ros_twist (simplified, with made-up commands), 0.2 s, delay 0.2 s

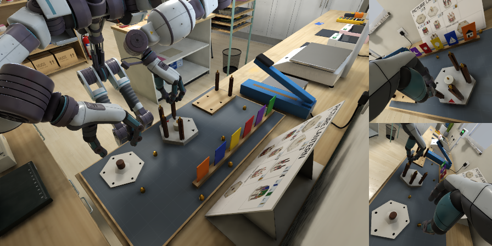R 742 -325 214, 0 0 -100, 17 99 0, 62, tips 21 17 153, 30 99 155, 5 99 155. L 608 -17 141, 1 3 -100, -88 -47 -2, 1, tips 22 -46 153, 30 -59 152, 6 -76 155. Base. Camera 1161 -437 610, -57 49 -66, 70 71 -7

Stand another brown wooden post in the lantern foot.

right_twist: {linear: {x: 0.000, y: 0.000, z: 0.000}, angular: {x: 0.00, y: 0.00, z: 0.00}}
right_gripper: {position: 0.062}
right_thumb: {thumb_x: 0.000, thumb_y: 0.000, thumb_z: 0.000}
right_index: {index_x: 0.000, index_y: 0.000, index_z: 0.000}
right_middle: {middle_x: 0.000, middle_y: 0.000, middle_z: 0.000}
left_twist: {linear: {x: 0.002, y: 0.001, z: 0.001}, angular: {x: 0.02, y: 0.00, z: 0.02}}
left_gripper: {position: 0.000}
left_thumb: {thumb_x: 0.000, thumb_y: 0.000, thumb_z: 0.000}
left_index: {index_x: 0.000, index_y: 0.000, index_z: 0.000}
left_middle: {middle_x: 0.000, middle_y: 0.000, middle_z: 0.000}
cmd_vel: {linear: {x: 0.000, y: 0.000}, angular: {z: 0.00}}
